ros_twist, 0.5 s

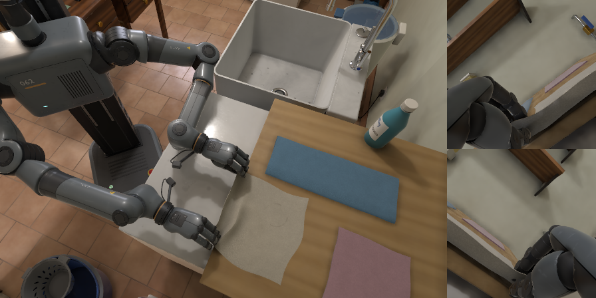R 725 292 910, 54 45 -71, 54 46 70, 0, tips 16 38 125, 24 54 126, 6 51 126, -13 48 121. L 577 438 911, 48 48 -74, -52 -52 -68, 0, tips 17 -45 121, 25 -60 123, 6 -54 124, -13 -54 120. Camera 852 262 1665, -43 19 -88, 38 92 1

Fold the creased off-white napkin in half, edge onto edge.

right_twist: {linear: {x: -0.026, y: -0.027, z: 0.054}, angular: {x: -0.10, y: 0.11, z: -0.01}}
right_gripper: {position: 0.000}
right_thumb: {thumb_x: 0.012, thumb_y: 0.075, thumb_z: -0.041}
right_index: {index_x: -0.003, index_y: -0.039, index_z: -0.020}
right_middle: {middle_x: 0.000, middle_y: -0.020, middle_z: -0.013}
right_ring: {ring_x: 0.000, ring_y: 0.000, ring_z: 0.000}
left_twist: {linear: {x: -0.025, y: -0.026, z: 0.057}, angular: {x: -0.30, y: 0.30, z: 0.00}}
left_gripper: {position: 0.000}
left_thumb: {thumb_x: 0.002, thumb_y: -0.011, thumb_z: -0.008}
left_index: {index_x: -0.001, index_y: 0.007, index_z: -0.003}
left_middle: {middle_x: 0.000, middle_y: 0.003, middle_z: -0.001}
left_ring: {ring_x: 0.000, ring_y: 0.000, ring_z: 0.000}
